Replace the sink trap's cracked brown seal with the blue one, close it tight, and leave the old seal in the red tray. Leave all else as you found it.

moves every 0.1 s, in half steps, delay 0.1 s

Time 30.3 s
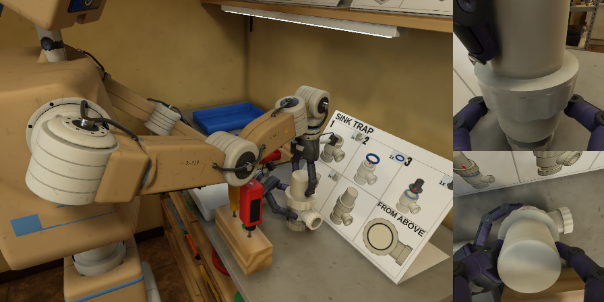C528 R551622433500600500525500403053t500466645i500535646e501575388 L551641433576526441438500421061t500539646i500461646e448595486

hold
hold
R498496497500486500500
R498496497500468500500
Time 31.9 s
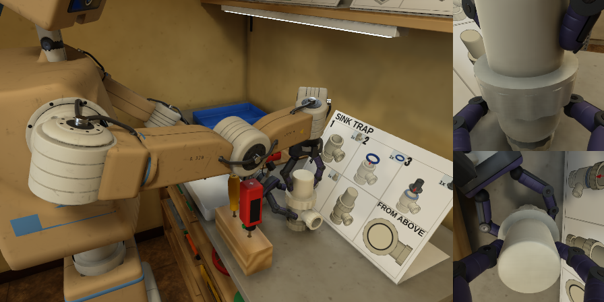C528 R551622433500600499588500548053t500466645i500535646e506566386 L551641433576526441438500421062t500539646i500461646e448594485

R495496496500406500500
R497496495501406502500
R497496495501410502500
R497496495500410500500
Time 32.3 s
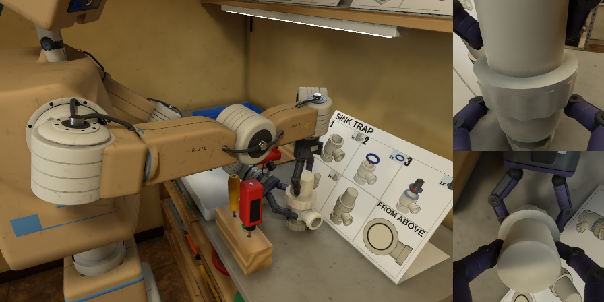C528 R551622433500600500539500592053t500466645i500535646e508560385 L551641433576526440438500421062t500539646i500461646e448594486

R495496496500408500500
R495496496500410500500e500496500
R497496495500410500500
R497496495500408500500
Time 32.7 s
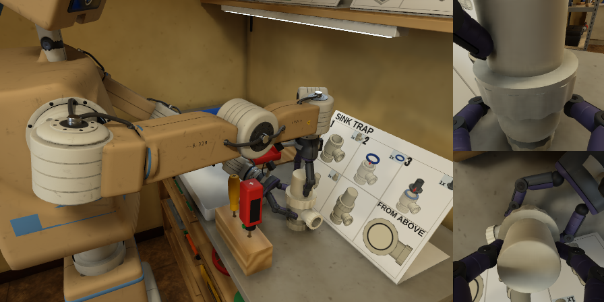C528 R551622433500600500473500596053t500466645i500535646e508558385 L551641433576526440438500421062t500539646i500461646e448594485

R495496496500408500500
R495496496500408500500e497514500
R497496495502406499500
R495496496500408497500
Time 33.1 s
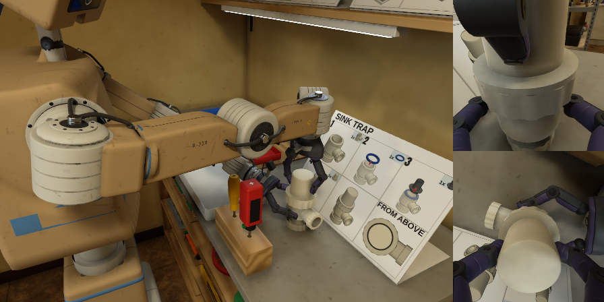C528 R551622433499600500419499558052t500466645i500535646e508559385 L551641433576526440438500421062t500539646i500461646e448594486

R495496496499410498500
R495496496499410498500e498504504
R495496496500420500500
R496496498500436500500
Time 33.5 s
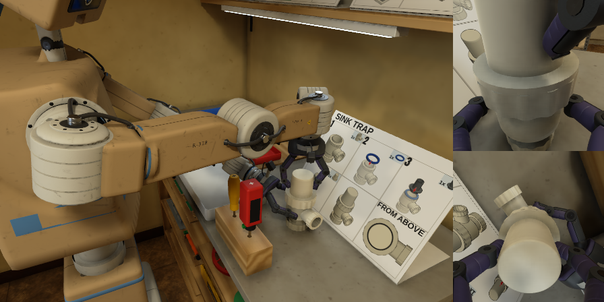C528 R551621433499600500400499500052t500466645i500535646e508558385 L551641433576526441438500421061t500539646i500461646e448594486

R496496498500454500500
R495496496500468497500
R495496496500484497500
hold
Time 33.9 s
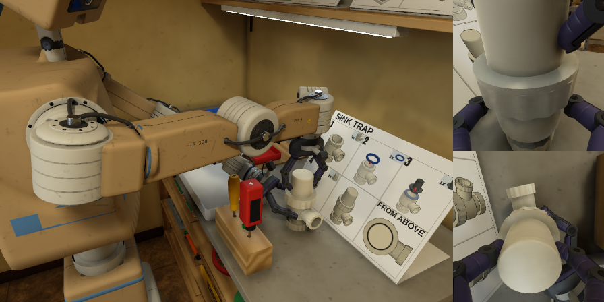C528 R551621433500600499403500475052t500466645i500535646e508557385 L551641433576526441438500421061t500539646i500461646e448594486

hold
R495496496500482500500
R495496496500460500500e498506501
R495496496502438499500e498516501
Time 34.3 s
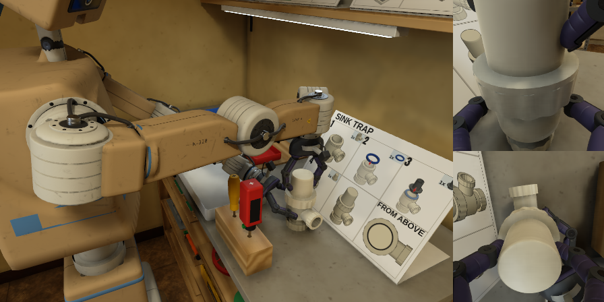C528 R551621433499600499408499461052t500466645i500535646e508557385 L551641433576526440438500421061t500539646i500461646e448594486

R495494496502426499500
R495494496500420500500
R495496496500420500500
R495496496502430499500
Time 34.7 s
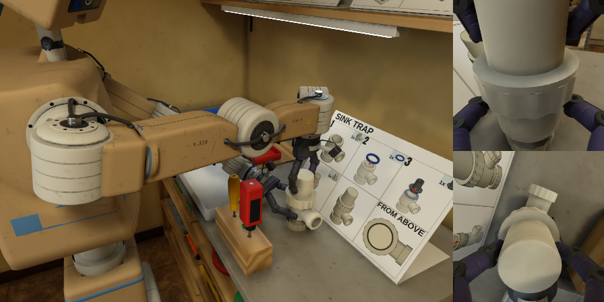C528 R551621433499600499443499418052t500466645i500535646e508557385 L551641433576526440438500421061t500539646i500461646e448594486

R494494495502448499500
R495494496500470500500
R495492496500488500500
R495490496
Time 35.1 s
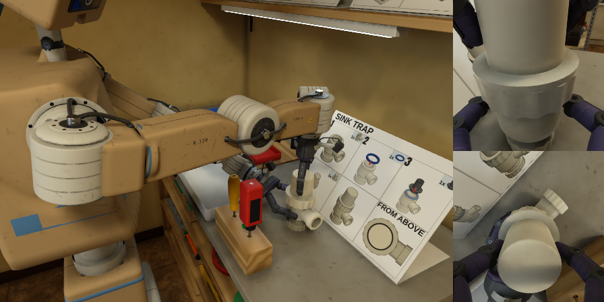C528 R551621433499600499465499406052t500466645i500535646e509556385 L551641433576526440438500421061t500539646i500461646e448594486

R495488496
hold
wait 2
R493496497t500517496i500475494
R493500497t500499500i500499500
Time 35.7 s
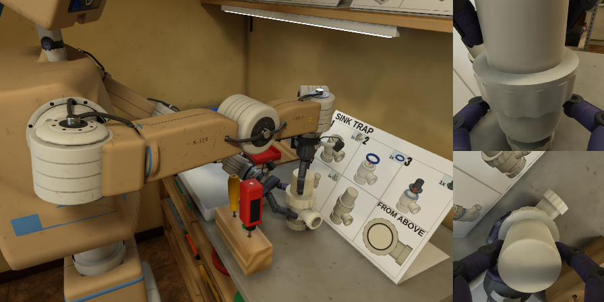C528 R551621433500600500465499406053t500466645i500535646e509556385 L551641433576526440438500421061t500539646i500461646e448594486

Rt500498500i500502500
Rt500496500i500503500 L496496498
Rt500492500i500506500
R494498495500502500500i500506500
